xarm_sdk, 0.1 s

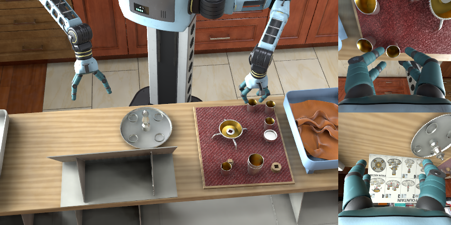R 519 -79 207, 38 27 -88, -58 82 0, 112, tips 19 -66 131, 19 66 131, -19 66 131, -19 -66 131. L 224 477 93, 0 -1 -100, 45 -89 1, 41, tips 19 29 131, 19 -28 130, -19 -27 131, -19 27 131. Base. Camera 1494 602 1525, -58 -22 -78, -36 93 0
right.set_servo_cartesian([519.3, -79.0, 206.7, 179.9, 28.0, -144.9])
right.set_gripper_position(850)
right.move_thumb(18.6, -65.9, 131.1)
right.move_index(18.6, 65.8, 131.2)
right.move_middle(-18.6, 65.8, 131.2)
right.move_ring(-18.6, -65.8, 131.2)
left.set_servo_cartesian([224.1, 476.8, 93.1, 179.3, 0.2, 26.9])
left.set_gripper_position(311)
left.move_thumb(18.6, 28.5, 130.6)
left.move_index(18.6, -28.5, 130.5)
left.move_middle(-18.6, -27.3, 130.8)
left.move_ring(-18.6, 27.3, 130.7)
base.move(0.0, 0.0, 0.0)

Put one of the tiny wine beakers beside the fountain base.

right.set_servo_cartesian([518.9, -78.9, 206.5, 180.0, 28.0, -144.9])
right.move_thumb(18.6, -65.8, 131.2)
right.move_index(18.6, 65.7, 131.2)
right.move_middle(-18.6, 65.7, 131.2)
right.move_ring(-18.6, -65.7, 131.2)
left.set_servo_cartesian([219.5, 482.0, 84.3, 179.4, 0.0, 26.9])
left.move_index(18.6, -28.8, 130.4)
left.move_middle(-18.6, -27.3, 130.6)
left.move_ring(-18.6, 27.4, 130.5)
base.move(-0.1, 0.1, 0.0)
